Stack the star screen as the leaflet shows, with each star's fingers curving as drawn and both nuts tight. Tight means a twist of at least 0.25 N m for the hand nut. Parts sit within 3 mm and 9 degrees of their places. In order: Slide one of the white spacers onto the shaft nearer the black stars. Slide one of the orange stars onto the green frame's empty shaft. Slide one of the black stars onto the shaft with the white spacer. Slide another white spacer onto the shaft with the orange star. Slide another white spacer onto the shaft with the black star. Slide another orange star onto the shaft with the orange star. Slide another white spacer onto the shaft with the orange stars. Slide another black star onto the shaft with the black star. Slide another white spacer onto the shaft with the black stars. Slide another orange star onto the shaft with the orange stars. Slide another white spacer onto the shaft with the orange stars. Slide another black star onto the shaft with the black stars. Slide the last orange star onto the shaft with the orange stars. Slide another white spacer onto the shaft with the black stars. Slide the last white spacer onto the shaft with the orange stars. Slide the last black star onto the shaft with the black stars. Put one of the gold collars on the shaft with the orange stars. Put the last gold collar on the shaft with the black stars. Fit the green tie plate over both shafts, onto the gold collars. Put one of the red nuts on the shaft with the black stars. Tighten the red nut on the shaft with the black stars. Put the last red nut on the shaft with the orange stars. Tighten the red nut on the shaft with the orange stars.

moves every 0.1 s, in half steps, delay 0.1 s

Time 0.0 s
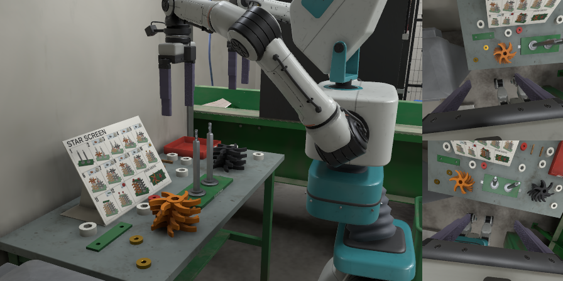C516 R524550598500600500535500594128e593499625 L480555524500600500536500593128e523503464

hold
B500500497
B500500490
B500500481
B500500471
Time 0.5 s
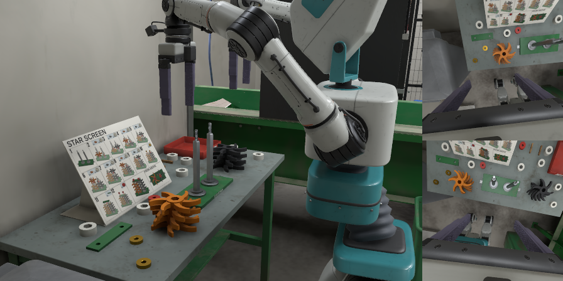C516 R526549600500600500537500593128e594499625 L480555527500600500538500593128e522503466

R501500503 L501500503 B499500462
B499500454
B499500446
L499500502 B499500439
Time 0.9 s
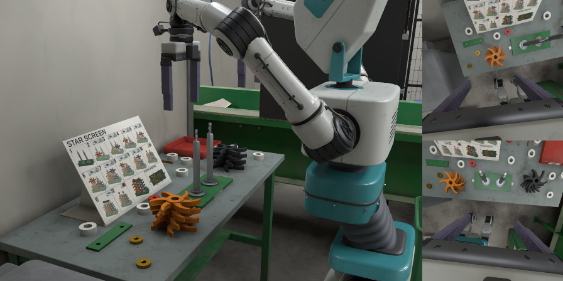C516 R536549609500600500549500587128e605499626 L482555543500600500549500587128e516503476

L499500502 B499500433
R502500501 B499500429
B499500426
B499500423
